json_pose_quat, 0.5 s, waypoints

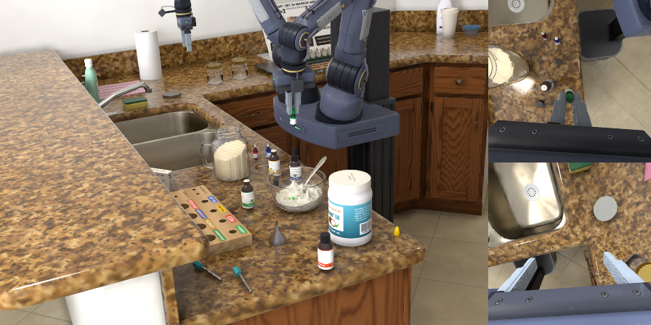R 357 -549 240, 0 0 -100, -17 -99 0, 110. L 353 374 194, -5 -21 -98, -98 19 1, 11. Base. Camera 1149 1941 732, -35 -86 -37, -91 40 -7
{"right": {"position": [0.357, -0.549, 0.240], "rotation": [0.002, 0.996, -0.085, -0.002], "gripper": 0.110}, "left": {"position": [0.353, 0.374, 0.194], "rotation": [0.085, 0.635, -0.765, 0.065], "gripper": 0.011}, "base": [0.000, 0.000, 0.000]}

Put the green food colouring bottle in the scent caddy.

{"right": {"position": [0.357, -0.551, 0.239], "rotation": [0.001, 0.996, -0.085, -0.002]}, "left": {"position": [0.353, 0.373, 0.195], "gripper": 0.000}, "base": [0.000, 0.023, 0.000]}
